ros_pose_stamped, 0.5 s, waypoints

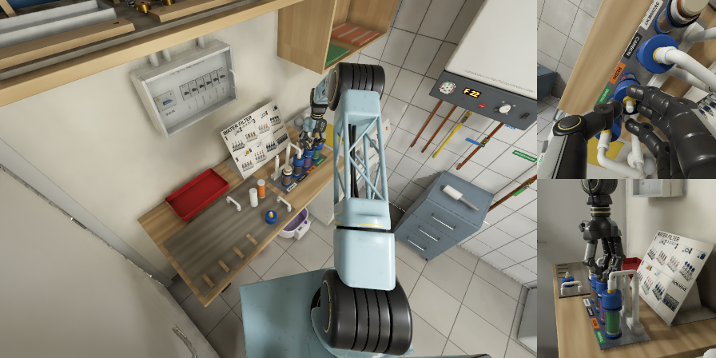R 878 -212 188, 0 0 -100, 44 90 0, 22, tips 0 -18 175, 30 8 174, 0 27 178, -30 9 175. Camera 14 188 1045, 61 -12 -78, -19 -98 0
pose: {position: {x: 0.8777, y: -0.2118, z: 0.1876}, orientation: {x: 0.225, y: 0.974, z: 0.000, w: 0.001}}
gripper: {position: 0.0221}
thumb: {thumb_x: 0.0000, thumb_y: -0.0179, thumb_z: 0.1747}
index: {index_x: 0.0303, index_y: 0.0085, index_z: 0.1745}
middle: {middle_x: 0.0000, middle_y: 0.0275, middle_z: 0.1784}
ring: {ring_x: -0.0303, ring_y: 0.0088, ring_z: 0.1749}

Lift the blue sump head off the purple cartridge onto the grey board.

pose: {position: {x: 0.8755, y: -0.2081, z: 0.1882}, orientation: {x: 0.656, y: 0.755, z: -0.004, w: 0.002}}
gripper: {position: 0.0263}
thumb: {thumb_x: 0.0000, thumb_y: -0.0242, thumb_z: 0.1758}
index: {index_x: 0.0303, index_y: 0.0203, index_z: 0.1780}
middle: {middle_x: 0.0000, middle_y: 0.0251, middle_z: 0.1783}
ring: {ring_x: -0.0303, ring_y: 0.0207, ring_z: 0.1778}
